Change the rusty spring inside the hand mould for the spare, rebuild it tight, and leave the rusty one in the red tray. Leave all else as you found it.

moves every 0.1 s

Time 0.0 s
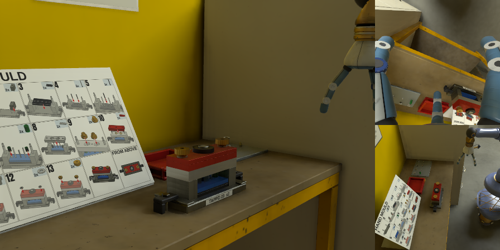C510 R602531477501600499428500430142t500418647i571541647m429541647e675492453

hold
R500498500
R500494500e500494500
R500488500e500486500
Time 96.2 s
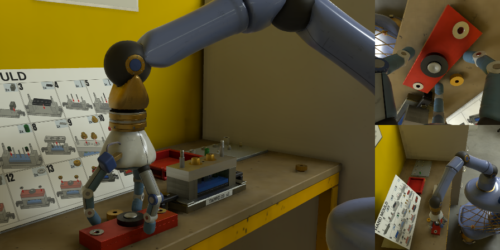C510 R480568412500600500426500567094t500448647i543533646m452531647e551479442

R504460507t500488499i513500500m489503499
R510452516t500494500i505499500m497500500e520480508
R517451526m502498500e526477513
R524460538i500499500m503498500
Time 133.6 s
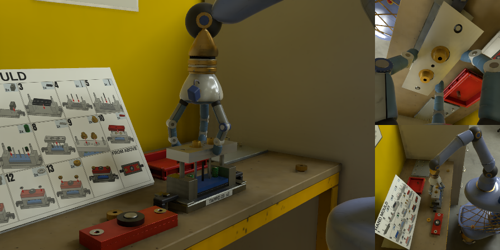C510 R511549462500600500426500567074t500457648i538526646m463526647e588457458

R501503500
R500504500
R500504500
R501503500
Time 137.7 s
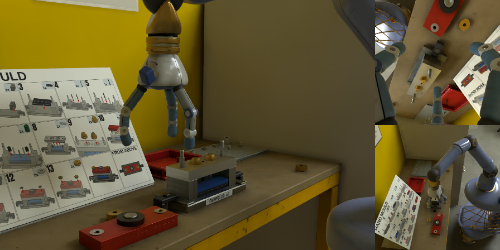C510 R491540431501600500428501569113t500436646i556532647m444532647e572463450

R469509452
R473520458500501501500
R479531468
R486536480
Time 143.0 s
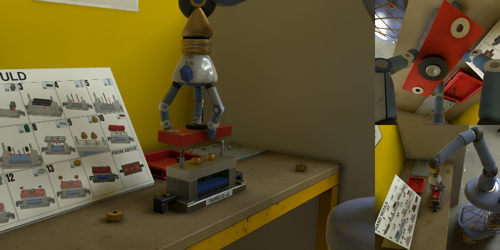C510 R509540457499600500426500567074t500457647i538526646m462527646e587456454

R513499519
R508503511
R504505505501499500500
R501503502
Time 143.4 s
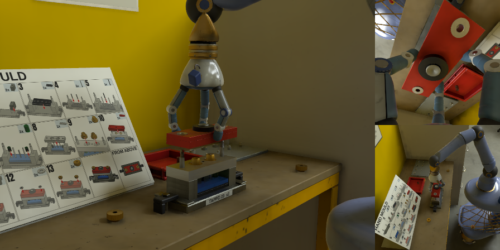C510 R512542462499600500425499566074t500457647i538526646m462527646e590455455

hold
hold
hold
R500498499499501499500
R500499498
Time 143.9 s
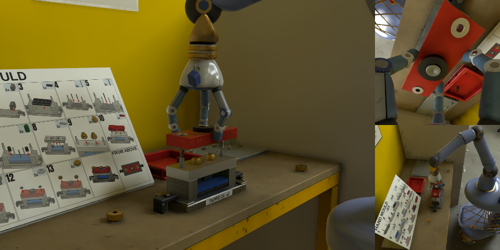C510 R511542462500600500426500567074t500457647i538526646m463527646e589455456

R499500498
R500502498
R500503499
R500504500
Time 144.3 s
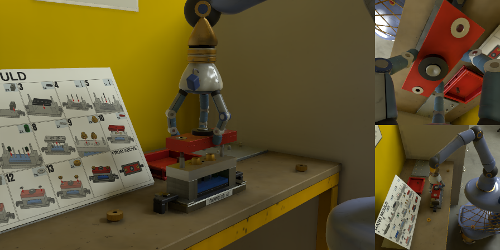C510 R511544461500600500426500567074t500457647i538526646m463527646e589456456

R500503500
R501504500
R501506500
R500497500t500512499i501495500m498494500
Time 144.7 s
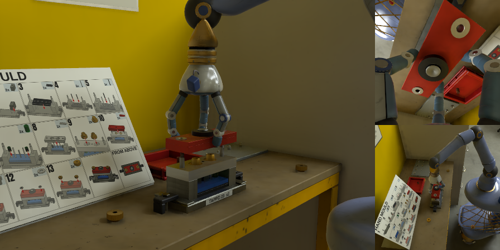C510 R511544461500600500426500567074t500457647i538526646m463527646e589456456

R500497500t500519498i502491501m496491501
Rt500528495i503488500m495487500
Rt500534491i502483500m495482499
Rt500538487i501479498m497479498
Rt500539485i499477498m500478497
R500498500
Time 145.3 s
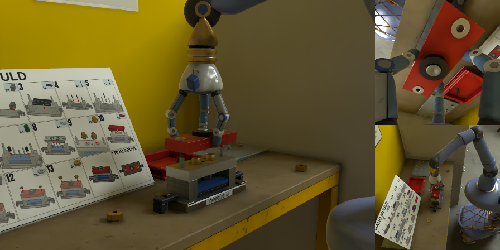C510 R511544461500600500426501567076t500458649i540527647m461528647e589456456

R500495500
R500493500
hold
hold
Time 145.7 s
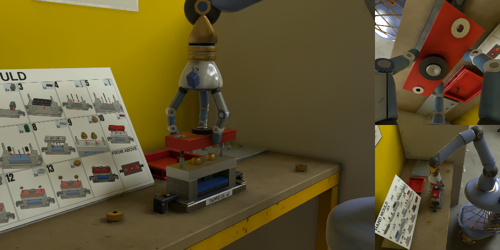C510 R511543461500600500426500567076t500458649i540528647m461528647e589456456

hold
R501498500500501500500
hold
R501500500
R501502500
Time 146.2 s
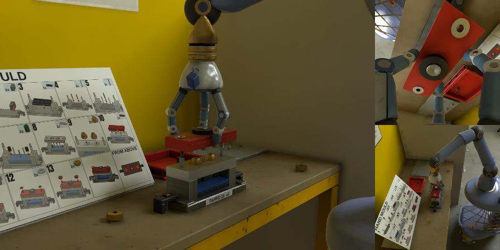C510 R511543461500600500426500568076t500458649i540528647m461528647e589456456

R501503500
R500503500
R500505500
R500498500
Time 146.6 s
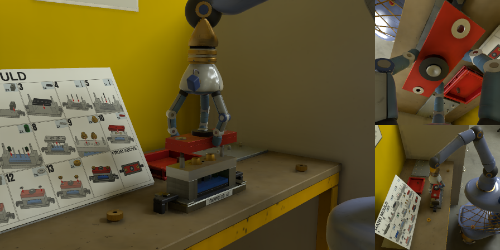C510 R511544461500600500426500568076t500459648i540528647m461528647e589456456

hold
hold
hold
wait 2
R500495500
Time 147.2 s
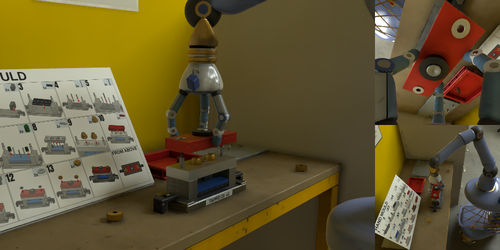C510 R511544461500600500426500568076t500459648i540528647m461528647e589456456

R501492500
R501493500
hold
hold
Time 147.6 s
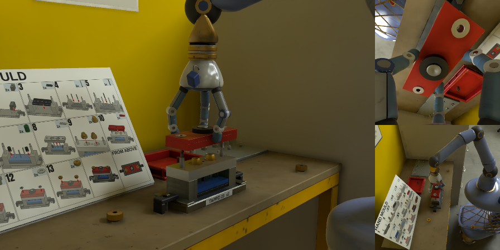C510 R511542461500600500426500568076t500459648i540528647m461528647e589455455

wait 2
R500498500
R500499500500500501500
R500501500
R500503500
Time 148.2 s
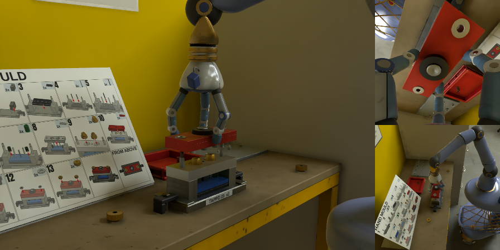C510 R511543461499600500426500568076t500459648i540528647m461528647e589455455

R500504500
R500503500
R500505500
R500498500
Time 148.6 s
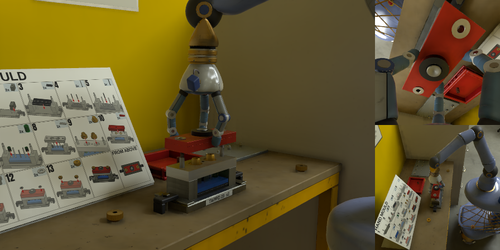C510 R511544461499600500426500568076t500459648i540528647m461528647e589456456

hold
hold
hold
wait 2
R501495500
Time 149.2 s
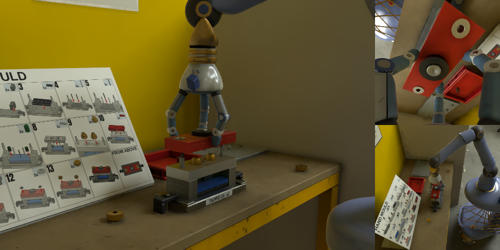C510 R511544461499600500426500568076t500459648i540528647m461528647e589456455

R501492500
hold
hold
hold
hold
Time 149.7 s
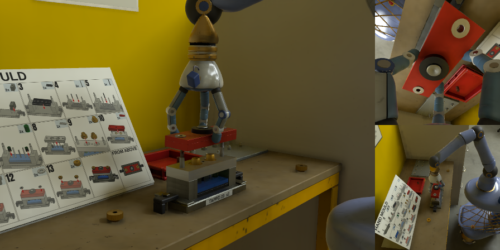C510 R511542461499600500426500568076t500459648i540528648m461528647e589455455

R502498500501499499500
R503500501
R502502500
R501503500
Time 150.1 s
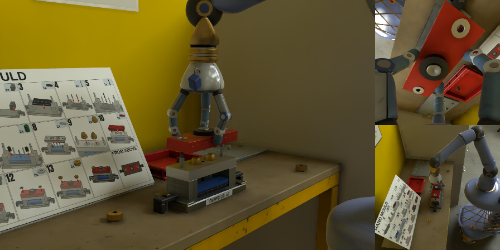C510 R512544461500600501426500567076t500459648i540528648m461528647e589455455

R500503500
R500503500
R500503500
R501503500
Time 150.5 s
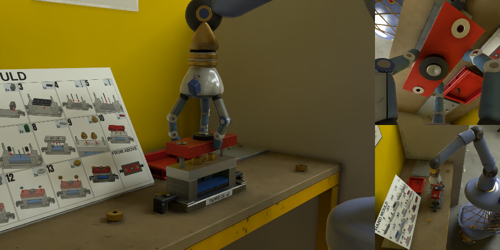C510 R512546461500600501426500567076t500459648i540528648m460528647e589456455

R501504500
R500504500
R500503499
R500503499
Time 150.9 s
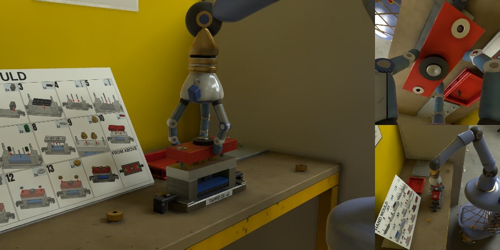C510 R512549461500600501426500567076t500459648i540528648m460528647e588456456

R500503500
R500503500
R501503499
R501503499
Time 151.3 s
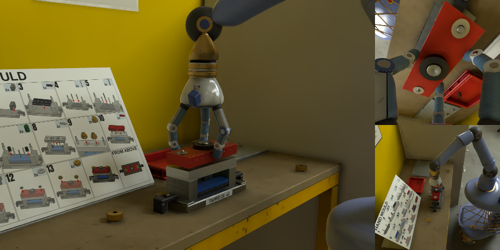C510 R512551461500600501426500567076t500459648i540528648m460528647e587457457

R500504500
R500504500
R500502500
hold
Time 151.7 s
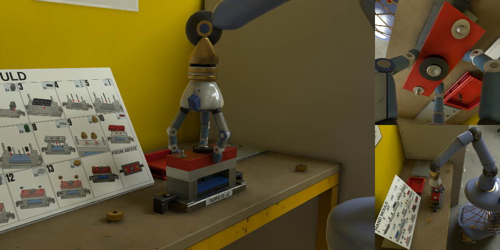C510 R512553461500600500426500567077t500459648i540528647m460528647e587457457

hold
R500501499t500504499i500497500m501497500
R500500499t500501500i500499500m500499500
Rt500499500i501500500m499500500
R501499500t500499500i502500500m498500500
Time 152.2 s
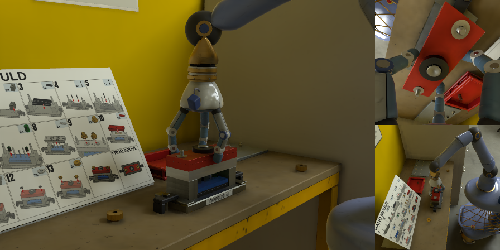C510 R512553461500600500426500567080t500457648i539530647m460530647e586457457

R501498500t500499500i503500500m497500500
R500497500t500498500i504500500m497500500
R500493500t500490499i510501500m491501500
R501489499t500485498i516504499m485504499
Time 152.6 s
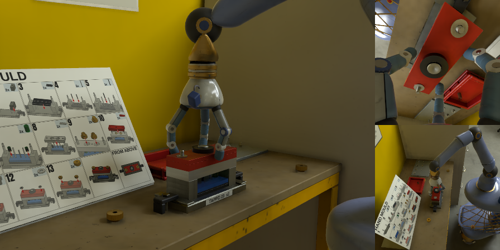C510 R512551461500600501426500567092t500450648i546531648m454531647e587457457

R501483499t500483498i519505498m482505499
R500479500t500490499i511503499m489503500
R500482500i503500500m497500500
R500486500i497498500m502498500
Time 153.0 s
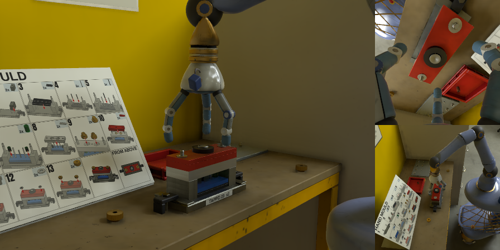C510 R512543461500600501426500567117t500437647i560534647m441535647e589455454

R500493500i496498500m504497500
Ri496498500m504497500
Ri497498500
hold
R500499500i498499500m503499500
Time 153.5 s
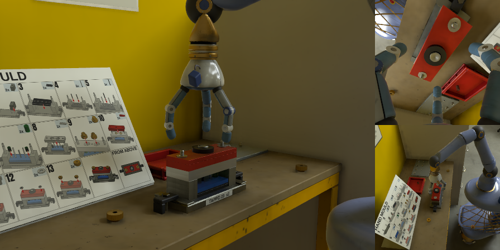C510 R512542461500600501426500567110t500437647i555532646m445532646e590455454

R498496499499498500500t500506500i493496500m507496500
R495493496499494500500t500510500i489494500m511494500
R488495490499486500500t500510500i489494500m511494500
R481498483500477500500t500507500i489494500m511494500
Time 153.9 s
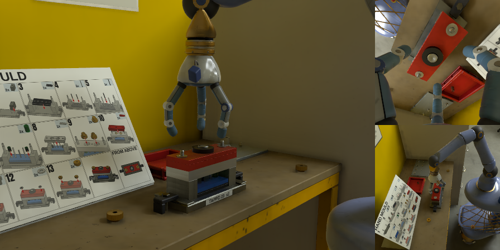C510 R509540459500600499419501558090t500446647i545526646m455526646e588456455

R472500476500466500500t500505500i489494500m511494500e477515512
R465500469500457500500t500505500i490494500m510494500e468521512
R460500466500452501500t500506500i490494500m510494500e462525507
R458501463500450501500t500510500i491495500m508495500e458528501
